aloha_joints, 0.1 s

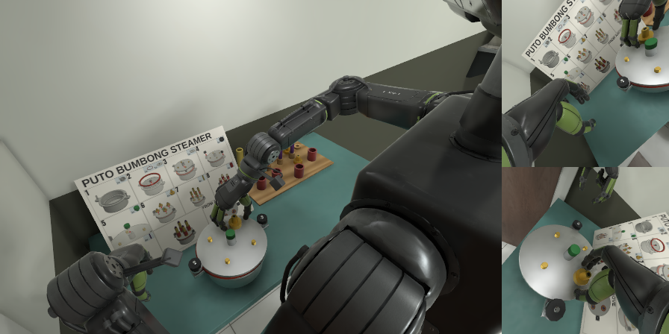R joints 83 15 -100 99 70 -43 17, 404 112 923, 0 0 -100, 28 96 0, 50, tips 15 14 124, 24 79 125, 6 79 125, -10 40 66, -21 39 60. L joints 8 25 33 126 49 -111 -22, 369 369 972, 0 0 -100, -93 36 0, 41, tips 15 -19 124, 23 -75 125, 6 -75 125, -10 -40 66, -22 -39 60. Torso joints 461. Base. Camera 11 356 1470, 61 -49 -62, -66 -75 -6
[0.143, 0.430, 0.577, 2.207, 0.862, -1.939, -0.379, 0.42, 0.015, -0.019, 0.124, 0.023, -0.075, 0.125, 0.006, -0.075, 0.125, -0.010, -0.040, 0.066, -0.022, -0.039, 0.060, 1.442, 0.256, -1.747, 1.732, 1.229, -0.756, 0.303, 0.52, 0.015, 0.014, 0.124, 0.024, 0.079, 0.125, 0.006, 0.079, 0.125, -0.010, 0.040, 0.066, -0.021, 0.039, 0.060, 0.461, 0.000, 0.000, 0.000]

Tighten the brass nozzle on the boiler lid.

[0.143, 0.430, 0.577, 2.206, 0.862, -1.939, -0.379, 0.42, 0.015, -0.019, 0.124, 0.023, -0.074, 0.125, 0.006, -0.075, 0.125, -0.010, -0.040, 0.066, -0.021, -0.039, 0.060, 1.442, 0.252, -1.748, 1.729, 1.225, -0.758, 0.304, 0.52, 0.015, 0.014, 0.124, 0.024, 0.079, 0.126, 0.006, 0.079, 0.125, -0.011, 0.040, 0.066, -0.021, 0.039, 0.059, 0.461, 0.000, 0.000, 0.000]
